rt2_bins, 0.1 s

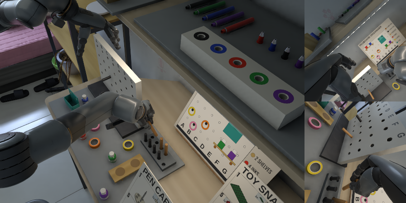R 739 -154 136, 35 -20 -91, 36 93 -7, 1, tips 17 37 123, 24 52 123, 6 57 125, -13 41 58. L 630 -37 433, 0 0 -100, -100 0 0, 96, tips 17 13 122, 29 -106 123, 6 -107 125, -18 -107 121. Camera 476 -727 921, 30 62 -73, 90 -44 0

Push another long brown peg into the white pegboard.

0 124 128 129 121 120 137 255 128 128 128 128 128 128 128 128 128 128 128 128 128 128 128 128 128 128 0 128 128 128 128 128 128 128 128 128 128 128 128
